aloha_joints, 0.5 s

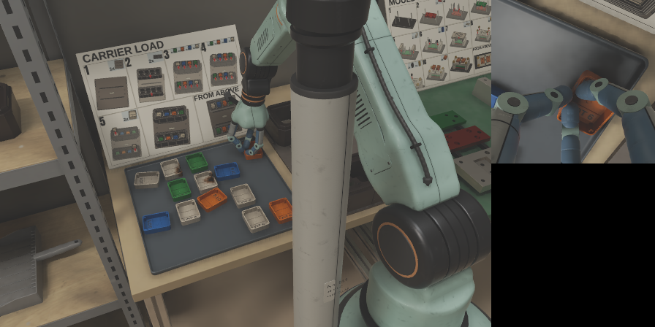R joints -3 38 93 12 41 93, 532 64 23, 2 14 -99, -15 -98 -14, 8, tips 0 -9 145, 13 4 146, -13 4 146. Torso joints 280. Base. Camera -282 371 744, 70 -26 -67, -37 -93 -2
[-0.052, 0.655, 1.620, 0.206, 0.715, 1.623, 0.06, 0.000, -0.009, 0.145, 0.013, 0.004, 0.146, -0.013, 0.004, 0.146, 0.280, 0.000, 0.000, 0.000]

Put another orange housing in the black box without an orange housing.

[-0.052, 0.617, 1.619, 0.200, 0.753, 1.633, 0.07, 0.000, 0.005, 0.136, -0.012, -0.007, 0.130, 0.011, -0.007, 0.130, 0.280, 0.000, 0.000, 0.000]
